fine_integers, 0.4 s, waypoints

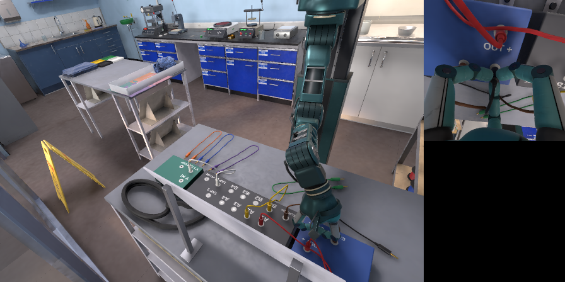R 637 202 893, -3 4 -100, -39 -92 -2, 8, tips 0 -11 135, 11 6 136, -11 6 136. Base. Camera 1043 224 1503, -59 -54 -60, -59 79 -12
63690,20198,89299,-30496,6233,628,758,0,-1132,13516,1065,615,13595,-1095,632,13582,0,0,0

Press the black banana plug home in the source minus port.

63531,20203,88156,-30511,6237,719,0,0,70,12615,-733,-384,11890,706,-468,11981,-6,0,2
